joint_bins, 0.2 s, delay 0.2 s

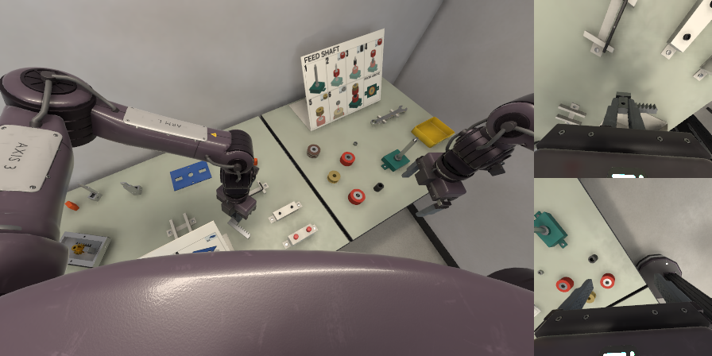R joints 121 89 -132 114 -79 -4 -156, 361 -423 192, 0 0 -100, -100 0 0, 110. L joints 87 20 -120 105 -69 -2 -42, 335 93 88, -16 13 -98, -60 -80 0, 16. Torso joints 851. Base. Camera 122 -5 724, 48 0 -88, -1 -100 0

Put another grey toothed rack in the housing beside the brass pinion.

128 128 128 128 127 128 128 255 140 163 119 140 129 128 112 0 127 128 128 128
